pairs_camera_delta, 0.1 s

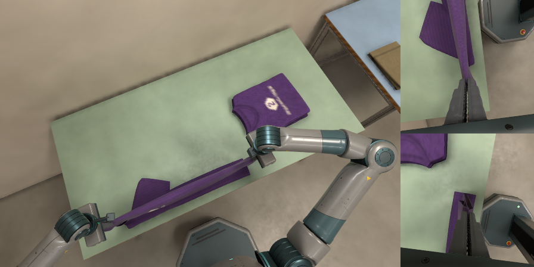R 221 100 995, 4 33 94, 40 86 -31, 3. L -355 347 929, 3 33 94, 40 86 -31, 4. Base. Camera 1234, -3 -33 -94

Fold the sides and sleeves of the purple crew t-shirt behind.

R: position x=-2 y=+1 z=+20 grip=-1 | L: position x=-2 y=+1 z=+20 rotation rx=+0.1 ry=+0.0 rz=+0.0 grip=-2 | base forward=+0 left=+0 turn_left=+0.0
